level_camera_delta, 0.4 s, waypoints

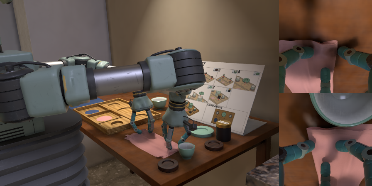R 95 424 886, -12 98 17, -99 -10 -8, 41, tips 0 -29 146, 24 14 146, -25 15 147. L 1 424 1029, 12 98 -17, 44 10 89, 42, tips 0 31 146, 26 -15 146, -22 -13 145. Base. Camera 442, -2 24 97, 100 7 0

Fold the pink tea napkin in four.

R500502500500500500506t500495501i503502501m499500500 L500502499500500500489t500495499i495503500m502501500 B500500500
